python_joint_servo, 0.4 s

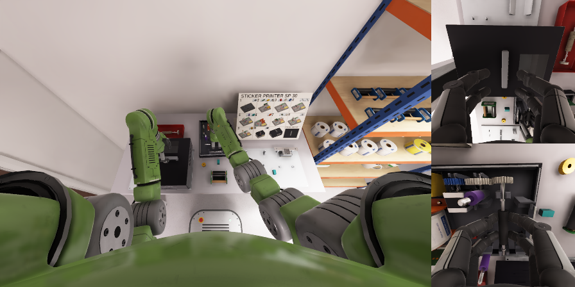R joints -23 17 25 52 141 116 -19, 539 -1 59, 0 0 -100, -100 -7 0, 12, tips 18 -13 147, 18 14 146, -18 14 146, -18 -14 146. L joints 10 -37 79 72 118 151 -72, 409 253 187, 0 0 -100, 100 0 0, 46, tips 18 31 147, 18 -31 147, -18 -31 146, -18 31 147. Torso joints 847. Base. Head 0 60. Camera 100 1 827, 50 0 -87, 0 -100 0
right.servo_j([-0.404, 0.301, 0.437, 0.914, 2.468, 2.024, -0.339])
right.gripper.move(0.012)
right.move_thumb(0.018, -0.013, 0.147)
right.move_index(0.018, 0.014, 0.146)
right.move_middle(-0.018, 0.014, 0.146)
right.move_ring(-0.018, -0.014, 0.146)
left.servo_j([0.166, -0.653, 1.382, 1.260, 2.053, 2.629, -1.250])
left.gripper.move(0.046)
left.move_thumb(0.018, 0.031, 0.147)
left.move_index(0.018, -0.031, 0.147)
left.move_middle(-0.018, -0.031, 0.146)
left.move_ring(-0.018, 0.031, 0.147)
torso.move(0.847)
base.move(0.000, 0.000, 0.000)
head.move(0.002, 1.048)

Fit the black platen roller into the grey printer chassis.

right.servo_j([-0.404, 0.305, 0.426, 0.911, 2.477, 2.007, -0.331])
right.gripper.move(0.000)
right.move_thumb(0.018, 0.004, 0.138)
right.move_index(0.018, -0.009, 0.135)
right.move_middle(-0.018, -0.008, 0.136)
right.move_ring(-0.018, 0.009, 0.135)
left.move_thumb(0.018, 0.030, 0.147)
left.move_index(0.018, -0.031, 0.146)
left.move_middle(-0.018, -0.032, 0.146)
left.move_ring(-0.018, 0.032, 0.147)
